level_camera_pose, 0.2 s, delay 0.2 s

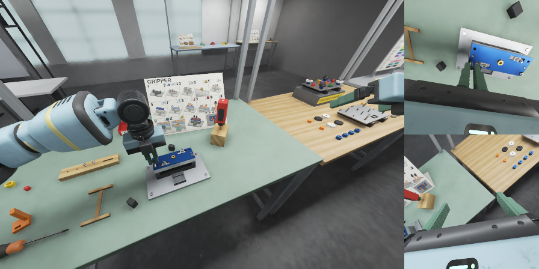R 423 173 326, 10 70 71, 99 0 -15, 110. L -172 372 302, 0 100 0, 93 0 38, 10. Base. Head 0 40. Camera 488, 0 64 76, 100 0 0
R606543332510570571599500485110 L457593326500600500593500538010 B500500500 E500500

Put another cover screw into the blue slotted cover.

L457594326500600500593500538000 E501500
